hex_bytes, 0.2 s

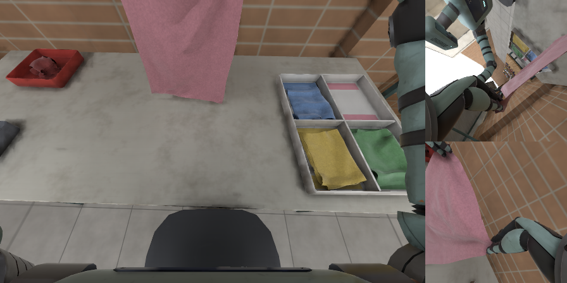R 55 36 394, 12 99 12, -28 -8 96, 0, tips 12 32 106, 17 43 106, 5 42 107. L -172 37 390, 67 17 72, -73 0 68, 0, tips 9 -38 105, 18 -40 105, 1 -41 106. Base. Head 0 49. Camera 450, 0 89 46, 100 0 0

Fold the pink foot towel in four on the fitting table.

7EA7FA803800800800FFF8008008008008008008008008007FD7EC80C800800800FFF800800800800800800800800800800800800800800
